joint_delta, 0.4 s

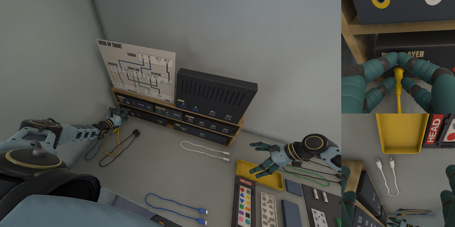R joints 63 46 -85 73 107 -62 -169, 515 -193 923, -4 50 -87, -100 -8 0, 112, tips 19 -66 131, 19 66 131, -19 66 131, -19 -66 131. L joints 28 61 -82 53 -96 -35 -86, 525 557 859, 94 10 -33, 8 -99 -7, 0, tips 19 4 129, 19 -5 130, -19 -9 131, -19 11 131. Torso joints 823. Base. Head 26 49. Camera 122 35 1521, 59 29 -75, 43 -90 0

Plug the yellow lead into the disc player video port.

R500498500496501499499500i500500500r500500500 L500464497446481461523500t500479486i500533474m500536473r500462474 B500500500 E500500
